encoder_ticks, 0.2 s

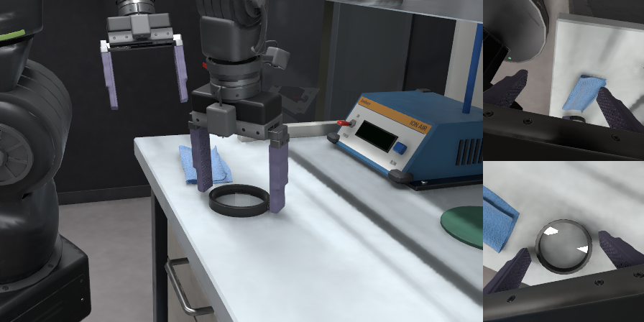R joints 53 -19 32 140 -10 42 -9, 337 -319 21, 14 -2 -99, -12 -99 0, 108. L joints -15 42 13 75 -1 78 -111, 488 -66 89, -28 -34 -90, 64 -76 9, 110. Torso joints 515. Camera -310 -621 316, 86 40 -33, 43 -90 4
2651,1830,2417,3635,1940,2527,1945,108,1877,2523,2201,2904,2036,2937,781,110,515

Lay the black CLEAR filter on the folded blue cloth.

2654,1837,2422,3639,1933,2515,1953,75,1877,2523,2201,2905,2036,2937,781,110,515
